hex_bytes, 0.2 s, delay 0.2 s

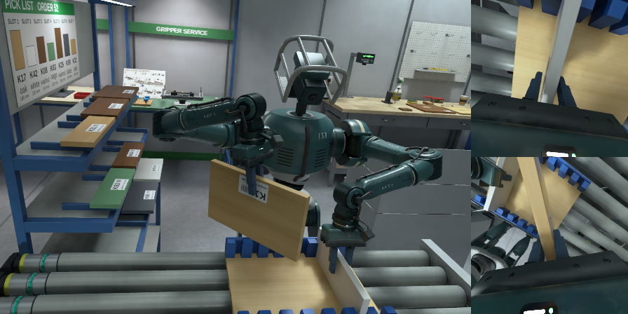R 84 384 765, 16 98 -12, -62 0 -78, 18. L 338 598 742, 2 98 -19, -99 0 -12, 30. Base. Camera 1580, 3 37 93, 100 -8 0

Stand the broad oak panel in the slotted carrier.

8EC7608337EB7D88BDEC58318036E0800800800BA7800800800
